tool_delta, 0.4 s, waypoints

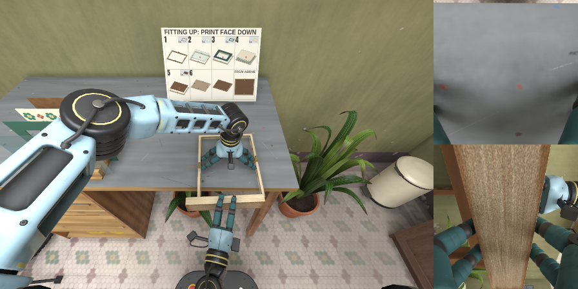R 33 561 215, 21 0 98, 0 -100 0, 47, tips 18 -32 130, 19 31 130, -19 32 131, -19 -32 131. L 40 566 360, -1 100 0, -100 -1 1, 112, tips 18 87 120, 19 -90 117, -19 -89 118, -19 89 118. Base. Head 0 51. Camera 1429, 0 78 62, 100 0 0

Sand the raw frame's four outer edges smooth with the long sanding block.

R476500510500499500485t500523494i500467488m501465488r501534488 L502498508501500499500t502513484i500483478m500472460r500516478 B500500500 E499499
